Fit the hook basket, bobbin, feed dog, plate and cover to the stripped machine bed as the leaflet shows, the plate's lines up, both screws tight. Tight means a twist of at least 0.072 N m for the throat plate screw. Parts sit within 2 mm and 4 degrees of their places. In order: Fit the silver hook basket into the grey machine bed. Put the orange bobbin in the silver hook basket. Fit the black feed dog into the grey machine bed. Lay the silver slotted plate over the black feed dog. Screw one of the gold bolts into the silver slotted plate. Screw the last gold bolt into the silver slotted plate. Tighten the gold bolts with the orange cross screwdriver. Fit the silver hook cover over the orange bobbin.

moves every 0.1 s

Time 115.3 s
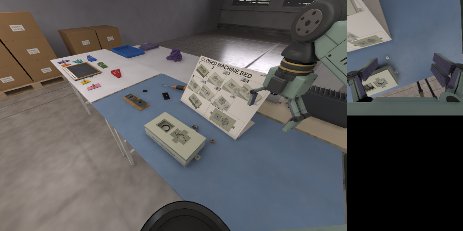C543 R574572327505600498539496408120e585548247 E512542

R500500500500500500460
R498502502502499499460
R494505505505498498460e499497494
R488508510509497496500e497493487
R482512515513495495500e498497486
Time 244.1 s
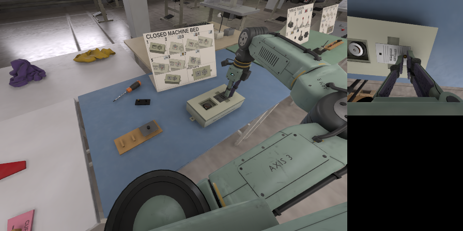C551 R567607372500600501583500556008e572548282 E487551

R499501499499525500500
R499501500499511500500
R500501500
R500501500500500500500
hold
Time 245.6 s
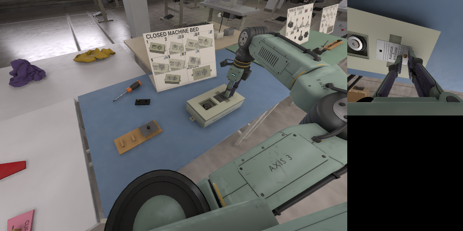C551 R567607372500600500571500570014e572549282 E487551

R502501503500444500500e502510503
R501501503500445500500
R500501504500445500500e501508504
R500501504500445500500e501509504
R499501503500445500500e501508504
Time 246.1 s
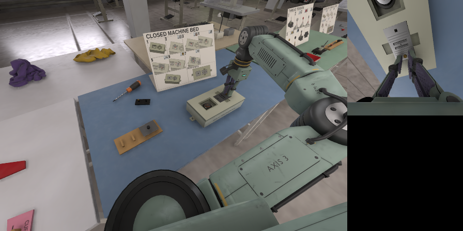C551 R567606374500600500467500594014e573554284 E487551

R498501503500445500500
R498501503500445500500e501508503
R497501502500444500500
R497501502500445500500e501508501
R497501501500445500500
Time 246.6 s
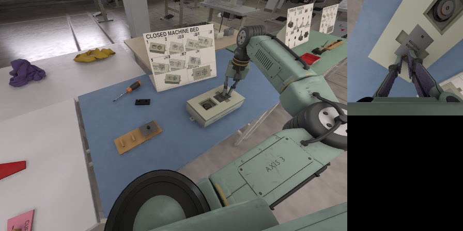C551 R566607375500600500405500531014e574559286 E487551

R498501500500445500500e501505501
R498501500500451500500
R498501500500461500500
R498501500500476500500
R499501500500489500500
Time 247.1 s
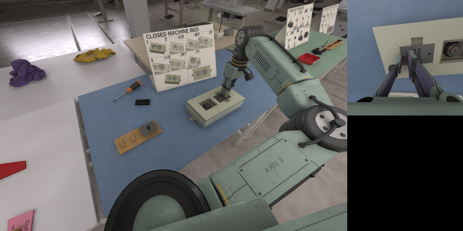C551 R565607375500600500411500454014e574562287 E487551

hold
hold
R500501500500500500493
R500501500500500500493
R500501500500501500493
R500501500500501500490
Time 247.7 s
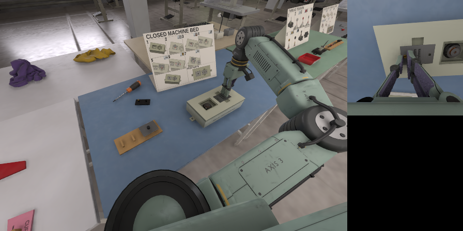C551 R565607375500600500412500453009e574562286 E487551

hold
hold
R500500500500502500500e499495500
R501500500500511500500
R501500500500523500500
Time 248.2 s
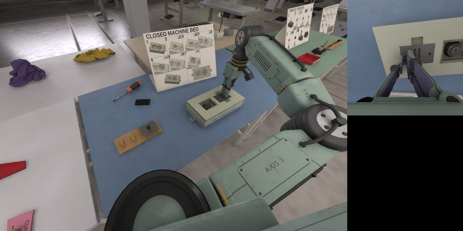C551 R565607375500600500409500459008e574561286 E487551

R502500500500538500500
R503500500500549500500e499494499
R503500500500553500500
R503500499500553500500e499493498
R502500499500554500500
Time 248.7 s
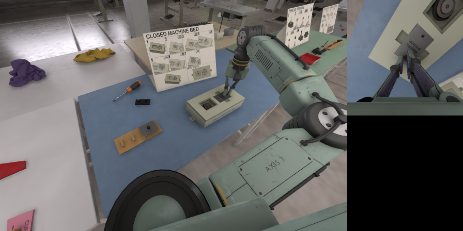C551 R566607375500600500409500542008e573558286 E487551

R502500498500554500500e499492497
R502500498500554500500
R501500497500556500500e499490496
R501500497500554500500
R500500497500554500500e499491496
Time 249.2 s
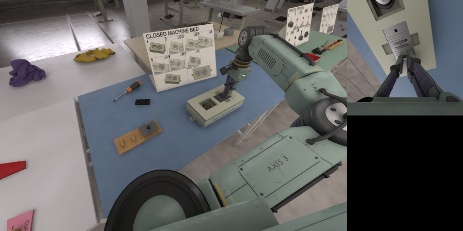C551 R567607374500600500486500599008e573554284 E487551

R499500497500555500500
R499500497500556500500e498489496
R498500497500555500500
R498500498500554500500e496487497
R498500499500543500500
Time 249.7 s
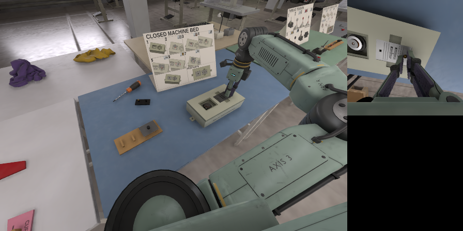C551 R567607372500600500576500565008e572549282 E487551

R499500499500532501500
R499500499500519501500
R500500499500509500500
hold
hold
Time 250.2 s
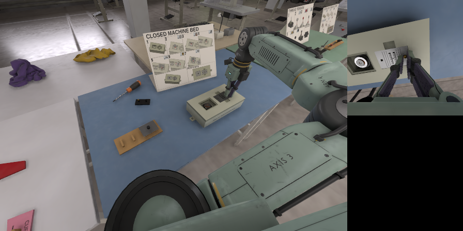C551 R566607372500600501593500537008e571547282 E487551

R500500500499500500515
R500500500499500500510
hold
hold
R501500500
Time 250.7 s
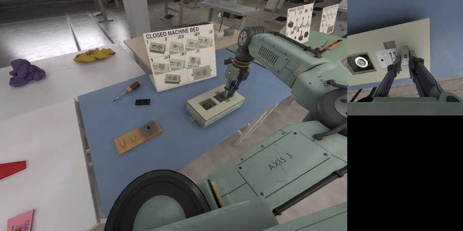C551 R566607372500600500593500536018e571547282 E487551

R501494500
R499487500501499500500
R495477500503494499500e501498496
R491472500505488498500e503500493
R481477501509475495500e505498486
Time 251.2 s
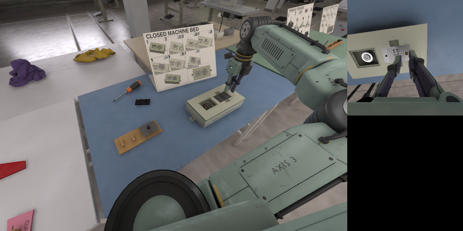C551 R564598372501600504590497544018e572546280 E487551

R471487502513463492500e511510482
R466495502515457488500e513516481
R466499502515455485500e511513480
R465500501514455482500e507507483
R464500501513455479500e505505486
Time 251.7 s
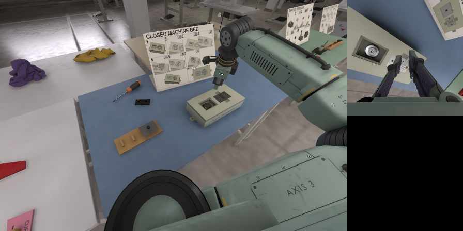C551 R547594373511593534530464589018e577551270 E487551

R464501502511457477500e503502491
R463501502509457476500e501499495
R462500501506458474500e498495501
R462500501504459473500e496492505
R461501501501459473500e499506514
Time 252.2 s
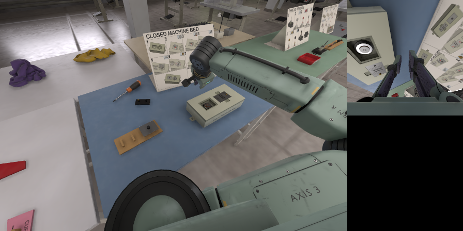C551 R527594374514580558442460571018e576549269 E487551

R461501501499458473500
R460500501498458473500
R460499500497458473500e493498520
R459500500496457473500e493504524
R460501501497457473500e490499523
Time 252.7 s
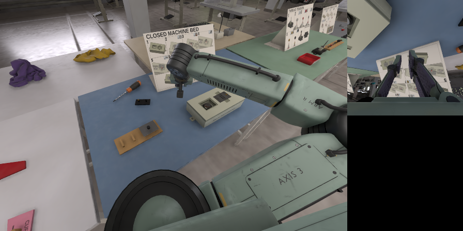C551 R506595374506577563400504505018e573551280 E487551

R459501500497457473500e488500526
R460501499495457473500e486502530
R460503500493457473500e482497532
R461504501492458473500e479503537
R461505500490457474500e475505539
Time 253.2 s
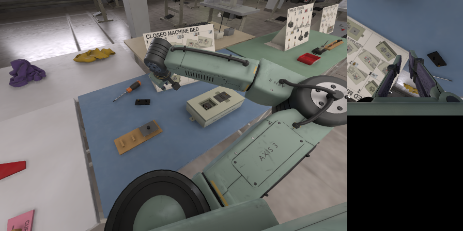C551 R484596374498583556440543433018e565550297 E487551

R463506499487457476500e471500537
R464506499485457478500e466493535
R464507498484457481500e463497535
R463508499483455483500e462503535
R464508499482455486500e460507534
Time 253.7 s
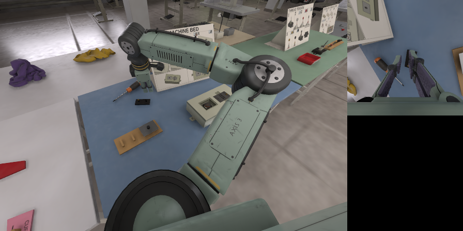C551 R465599374498596528525527407018e546550316 E487551

R467508499483457490500e461510530
R470509498485460493500e464513526
R477514499489469497500e473511518
R483519499492478499500e481508512
R491519500495487499500e489507507
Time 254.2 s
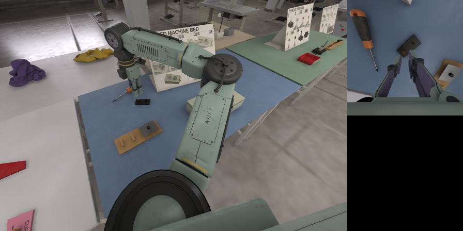C551 R451606373500600502578502437018e529555328 E487551

R496515500
R499510500500499500500
R500506500
hold
R501501500
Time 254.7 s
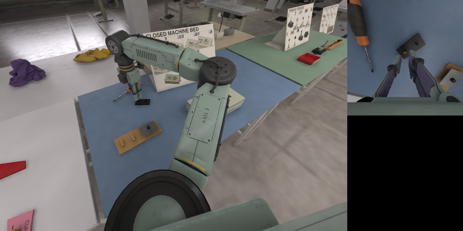C551 R449611373500600500581500441018e528558329 E487551

hold
R500500500
hold
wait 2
R500506500
R500511500
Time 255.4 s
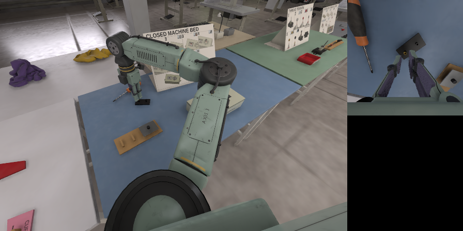C551 R450612373500600500581500441018e528558329 E487551

R500513501
R500511501
R500508500
R500506500
hold
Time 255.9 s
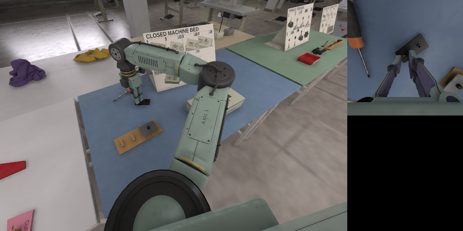C551 R450617373500600500581500441018e529561330 E487551

hold
hold
R500500500500500501482
hold
hold
hold
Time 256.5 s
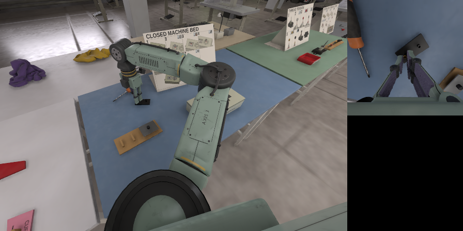C551 R450617373499600500581501441009e529562330 E487551

hold
hold
R500496500
R500491500e498492499
R501483500e498488498
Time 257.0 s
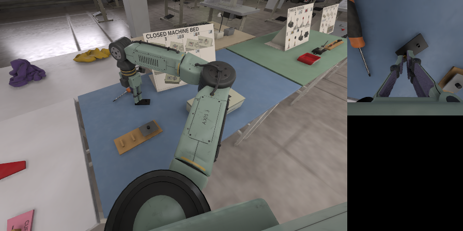C551 R450616373499600500581501441008e529560329 E487551

R503474499e500488497
R513470499500499500500e507487493
R528472498e519487487
R541478497499498500500e529491482
R550487496499498500500e535497479
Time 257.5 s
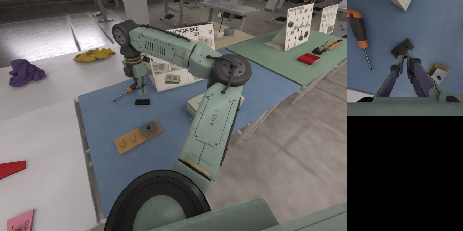C551 R458603373499600501581501442008e536554324 E487551

R554494495499497499500e538502476
R555496495500497499500e536503475
R555496495500497499500e534502473
R553496496e531503473
R554496496499498500500e529504472
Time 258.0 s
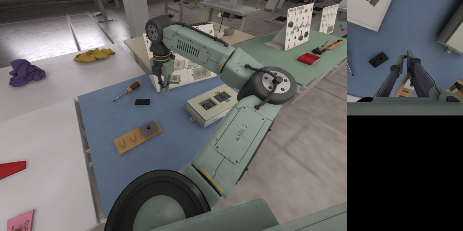C551 R489599370500600501584501446008e555555310 E487551

R554496496499497500500e526503472
R554496495500497499500e524504472
R555496495500498499500e522504472
R553496496500498500500e519495469
R554495496500497500500e515488469
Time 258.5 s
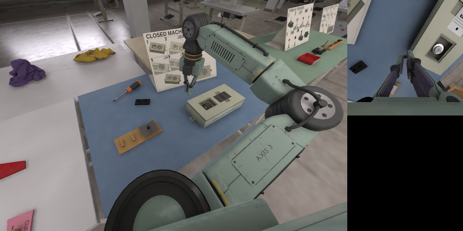C551 R518597367499600500587501451008e568556294 E487551

R554495496e513492472
R554496495500498499500e512500476
R552497496500498499500e510503481
R547499496500498499500e509505483
R537506497500498500500e507506488
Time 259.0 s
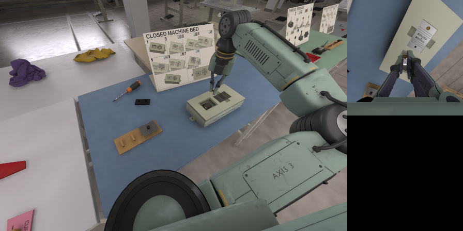C551 R546595365499600500589501454008e574556282 E487551

R522516498
R511521499
R503518500500500499500
R500512500
R499507500
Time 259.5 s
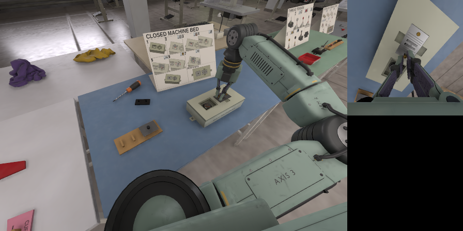C551 R552603364500600500589500455008e577561279 E487551

R500504500
hold
R500501500
hold
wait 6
R500501499
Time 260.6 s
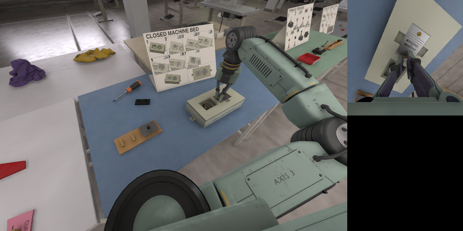C551 R552604364500600500589500455008e577561279 E487551

R500502499
R500502500
R500501501
hold
R499501500
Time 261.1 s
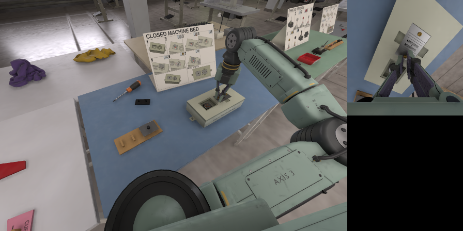C551 R552605364500600500589500455008e577562279 E487551

R500501499
hold
R501501499
R501501500
R501501501
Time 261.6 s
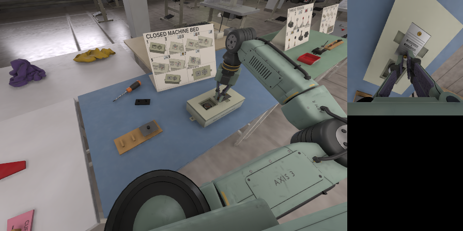C551 R553606364500600500589500455008e577562279 E487551

R500501501
R500502500
R500503500
hold
hold
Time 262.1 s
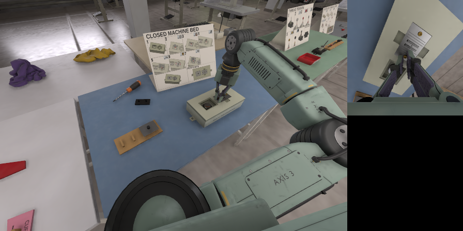C551 R552606364500600500589500455008e577563279 E487551

R500501501500512500500e499495500
R499501501500526500500
R499501502500541500500e498491500
R498501502500553500500
R499501503500557500500e497489500
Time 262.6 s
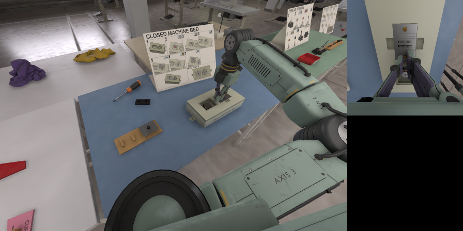C551 R552606365500600500543500410008e577559279 E487551

R499501503500559500500
R500501503500560500500e496487501
R501501503499558500500
R501500503499558500500e496488501
R502500503500559500500e496486499
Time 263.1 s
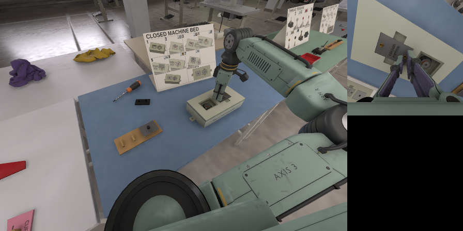C551 R552606366500600500440499420008e575553279 E487551

R502500502500559500500
R503500502500559500500
R503500501500559500500e499498500
R503500500500560500500
R503500500500559500500e501502500
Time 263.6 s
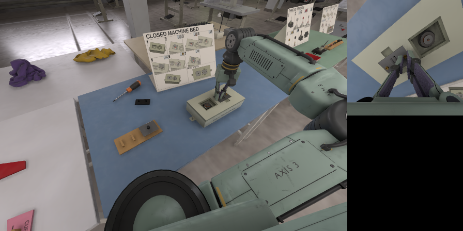C551 R553606367499600500401499516008e573550279 E487551

R503500499499558500500
R503500498499559500500
R502500498500558500500e502503498
R502500497500559499500
R501500497500559500500
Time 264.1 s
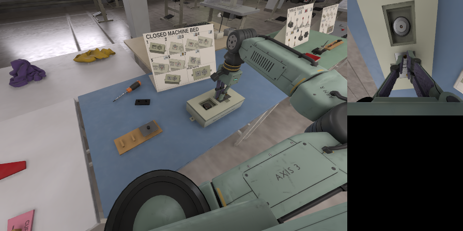C551 R554607366500600500468500595008e574550278 E487551

R501500497500559500500e501501498
R500500497499558500500
R499500497499558500500
R499500497500556500500e501501498
R499500498500546500500
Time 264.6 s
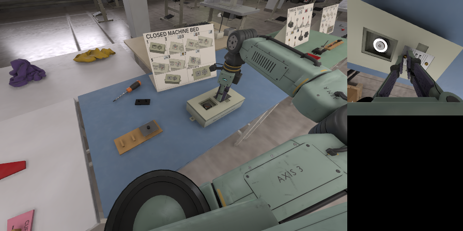C551 R554606365500600500567500575008e574549277 E487551

R499500499500534500500
R499500500500518500500
hold
R500500500500501500500
hold
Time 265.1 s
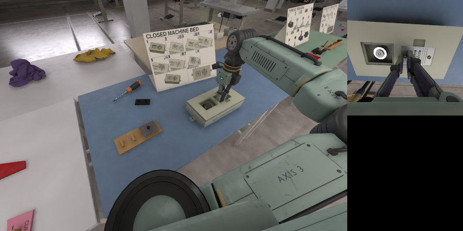C551 R554606364500600500582500557008e574549276 E487551

hold
R500500500500500500515
R500500500500500500506
hold
hold
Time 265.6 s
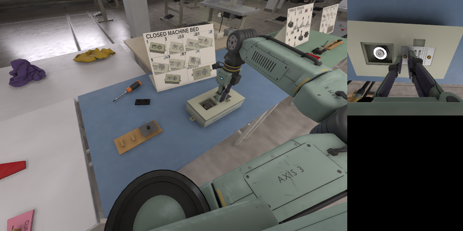C551 R554606364500600500582500557014e574549276 E487551

R500500500500498500500
R500500501500488500500
R501500501500475500500e501504502
R502500502500459500500
R502499502500447500500e503512503
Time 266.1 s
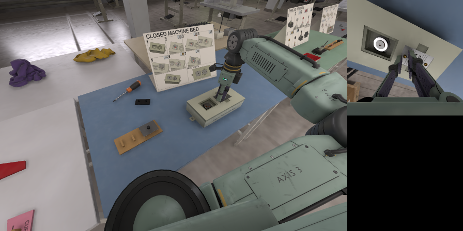C551 R555606365500600500548500588014e575551277 E487551

R501500503500443500500
R500500503500441500500e502512505
R500500503500441500500
R499500503500441500500e501510504
R498501503500441500500
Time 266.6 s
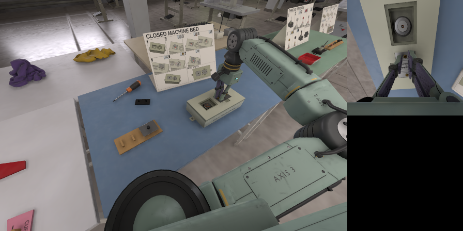C551 R554606366500600500445500583014e576558279 E487551

R498500502500440500500e501509503
R498500502500441500500
R497500501500442500500e501509502
R496500501501441500500
R497500500501440500500e501507501
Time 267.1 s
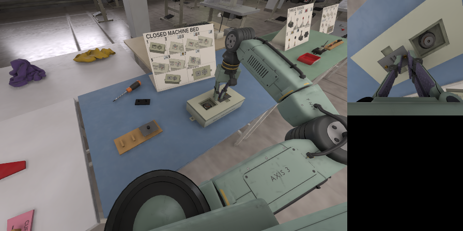C551 R553606367499600500400499500014e576563282 E487551

R497500499500440500500e499494499
R498500498500441500500e499491498
R498500498500442500500
R498500498500440500500e501506501
R498501497500440500500e501499497
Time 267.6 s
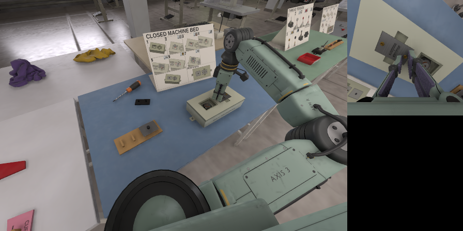C551 R552606366500600500464499407014e576564281 E487551

R499500497501441500500e500492496
R500500497501440500500e501497496
R501500497500440500500
R502500497500440500500e502507499
R502500498500441500500e500494496
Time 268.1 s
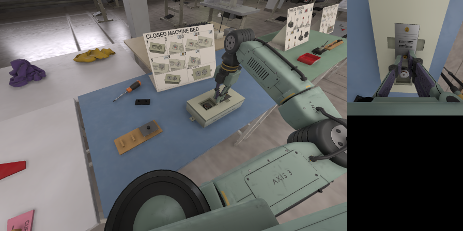C551 R552606365500600500567500426014e577564280 E487551

R502500498500441500500e500493496
R502499498500442500500
R503500499500454500500e502507498
R502500500500465500500
R501500500500482500500
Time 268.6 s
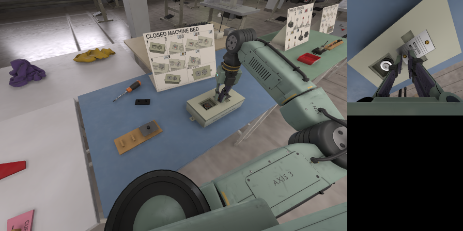C551 R553606364500600500600500500014e577564279 E487551

hold
hold
R500500500500500500500
hold
R500500500500500500486
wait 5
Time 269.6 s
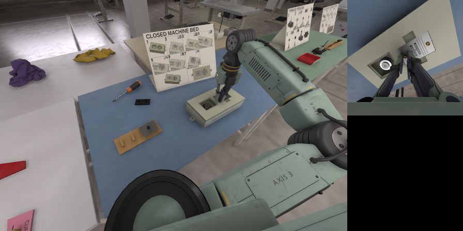C551 R553606364500600500600500502009e578564279 E487551

hold
hold
R500500500500502500500
R499500500500512500500
R499500500500526500500e499494500
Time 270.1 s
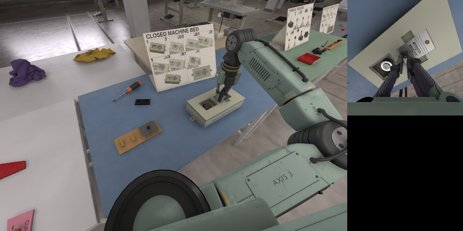C551 R553606364500600500600500495008e578564279 E487551

R498500501500542500500
R498500501500553500500e498490500
R498500502500558500500
R498500502500560500500e497487500
R499500503500560500500
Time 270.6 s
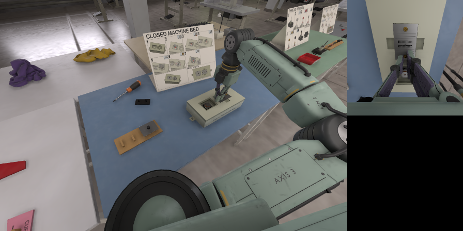C551 R552606365499600500545500411008e577559279 E487551

R499500503500559500500e497489500
R500500503500560500500
R501500503500559500500e496487501
R501500503499560500500
R502500503499560500500e495485500
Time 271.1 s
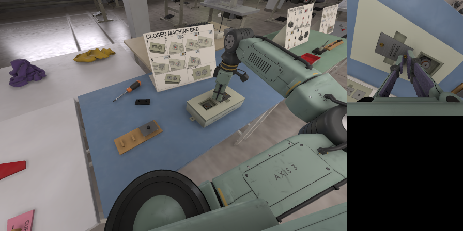C551 R552606367499600500440499420008e575554279 E487551

R502500502500561500500
R503500502500560499500
R503500501500559500500e499499501
R503500500500560500500
R503500500500559500500e501502499
